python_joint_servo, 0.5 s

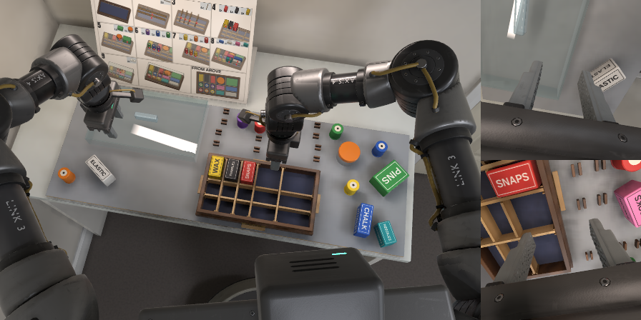R joints 90 4 -116 89 -64 1 -80, 499 -51 104, 0 0 -100, 97 -24 0, 66. L joints 98 31 -129 78 -57 14 -145, 593 338 132, 0 0 -100, -97 24 0, 44. Torso joints 817. Base. Camera 103 57 1113, 35 -2 -93, -8 -100 -1
right.servo_j([1.575, 0.068, -2.022, 1.559, -1.116, 0.010, -1.402])
right.gripper.move(0.066)
left.servo_j([1.711, 0.541, -2.243, 1.364, -1.002, 0.237, -2.539])
left.gripper.move(0.044)
torso.move(0.817)
base.move(0.000, 0.000, 0.000)

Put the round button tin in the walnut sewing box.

right.servo_j([1.600, 0.310, -2.062, 1.703, -1.089, -0.030, -1.517])
